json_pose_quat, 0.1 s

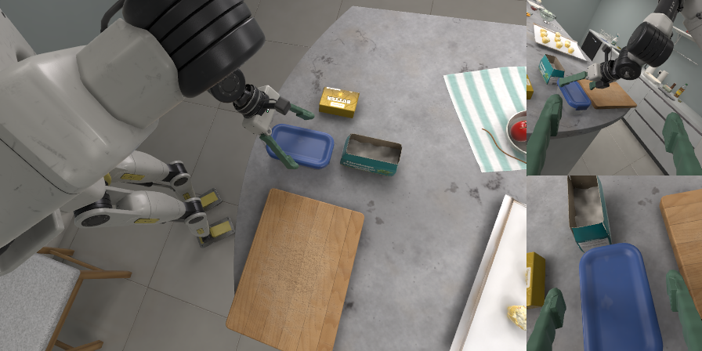R 517 -264 98, 42 -44 -79, -72 -69 0, 124. L 433 108 278, 0 -99 -12, -93 -4 38, 124. Camera 382 -550 786, 2 34 -94, 88 -45 -15
{"right": {"position": [0.517, -0.264, 0.098], "rotation": [0.124, 0.872, -0.370, 0.295], "gripper": 0.124}, "left": {"position": [0.433, 0.108, 0.278], "rotation": [0.550, 0.622, -0.419, 0.367], "gripper": 0.124}}

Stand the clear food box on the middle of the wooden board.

{"right": {"position": [0.521, -0.269, 0.070], "rotation": [0.122, 0.873, -0.369, 0.295]}, "left": {"position": [0.433, 0.107, 0.278]}}
